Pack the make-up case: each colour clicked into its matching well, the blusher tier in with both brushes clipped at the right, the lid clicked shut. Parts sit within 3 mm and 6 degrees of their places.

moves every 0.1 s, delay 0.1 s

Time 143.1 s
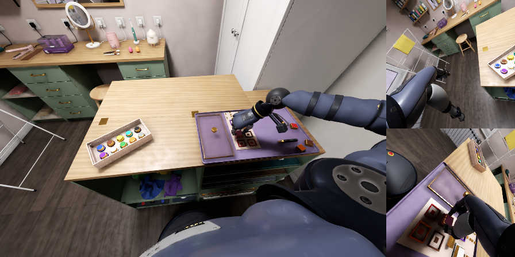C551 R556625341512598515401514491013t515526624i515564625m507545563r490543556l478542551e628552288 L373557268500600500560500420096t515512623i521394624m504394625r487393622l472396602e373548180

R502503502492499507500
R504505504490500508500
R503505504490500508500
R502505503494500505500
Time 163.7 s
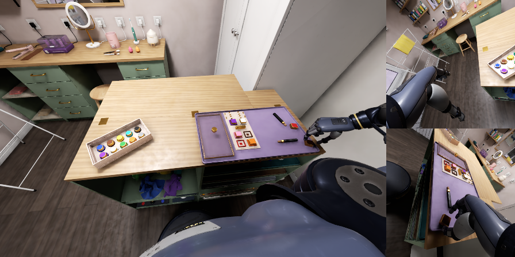C552 R636625331500600500407500537022t515521625i515573625m506544574r490540566l479539560e634547258 L373556268500600500560500420096t515512623i521394624m504394625r487393622l472396602e372548180

R500504500
R502502499
R503500498
R504500498
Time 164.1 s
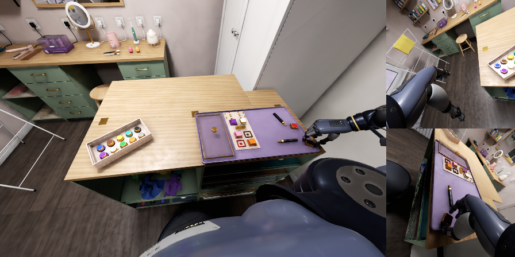C551 R637627331500600500407500537022t515521625i515573625m506544574r490540566l479539560e634547259 L373556268500600500560500420096t515512623i521394624m504394625r487393622l472396602e372548180

R505501498
R505502498
R505502498i500499500
R505502498
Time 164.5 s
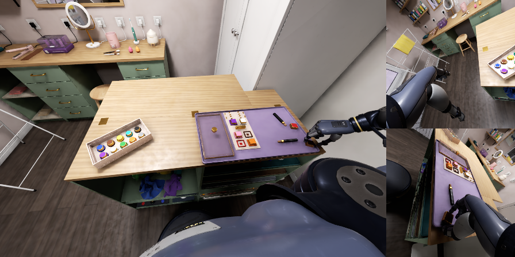C551 R639627330500600500407500537023t515521625i515574625m506544574r490540566l479539560e634548259 L373556268500600500560500420096t515512623i521394624m504394625r487393622l472396602e372548180

R505501498i500496500
R504501499
Ri500494499
hold
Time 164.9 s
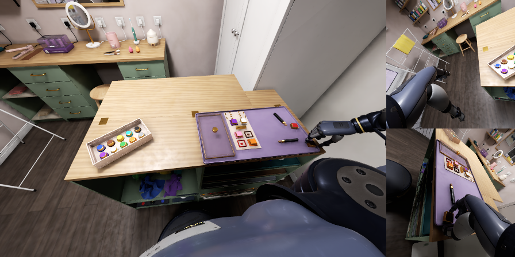C551 R640628329500600500407500537023t515521625i515575626m506544574r490540566l479539560e635548259 L373557268500600500560500420096t515512623i521394624m504394625r487393622l472396602e373548180

Rt500504500i500497500
Rt500505500i500499500
R502501500t500505500
Rt500505500i500499500
